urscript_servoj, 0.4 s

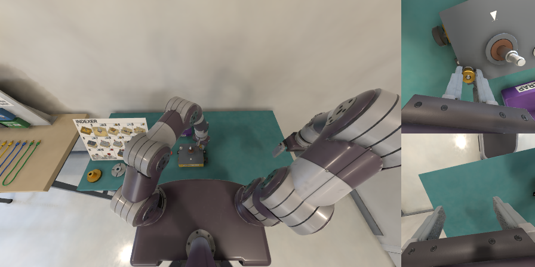R joints 45 -7 34 112 0 40 -45, 267 -393 305, 0 0 -100, 0 100 0, 94. L joints -28 44 34 79 0 23 1, 423 -6 84, 0 0 -100, 46 89 0, 24. Torso joints 867. Base. Head 0 57. Camera 14 -2 870, 54 0 -84, 0 -100 0
servoj([0.7849, -0.1142, 0.5928, 1.9578, 0.0083, 0.7023, -0.7922]) # right
rq_move(0) # right
servoj([-0.4933, 0.7699, 0.5867, 1.3871, -0.0018, 0.3968, 0.0141]) # left
rq_move(189) # left
set_torso([0.867])
set_base([0.000, 0.000, 0.0000])
set_head([-0.0016, 0.9949])

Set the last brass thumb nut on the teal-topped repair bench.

servoj([0.7871, -0.1143, 0.5933, 1.9582, 0.0090, 0.7015, -0.7947]) # right
servoj([-0.4926, 0.7645, 0.5876, 1.3935, 0.0135, 0.3914, 0.9619]) # left
rq_move(255) # left
set_base([0.000, 0.000, -0.0001])
